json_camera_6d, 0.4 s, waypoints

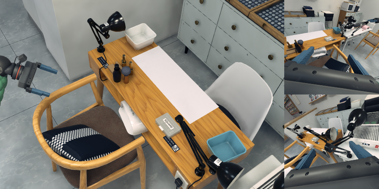R 306 458 1011, 22 -48 85, 94 34 -6, 110. L -390 -51 1331, 90 31 29, -11 83 -55, 110. Camera 1373, 4 -61 -79
{"right": {"position": [0.306, 0.458, 1.011], "rotation": [0.259, -0.812, -0.523, 0.940, 0.337, -0.056], "gripper": 0.110}, "left": {"position": [-0.390, -0.051, 1.331], "rotation": [0.414, -0.463, -0.784, -0.108, 0.830, -0.547], "gripper": 0.110}}

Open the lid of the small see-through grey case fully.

{"right": {"position": [0.307, 0.458, 1.012], "rotation": [0.259, -0.811, -0.525, 0.940, 0.336, -0.056], "gripper": 0.110}, "left": {"position": [-0.248, -0.087, 1.326], "rotation": [0.526, -0.076, -0.847, -0.491, 0.786, -0.376], "gripper": 0.110}}
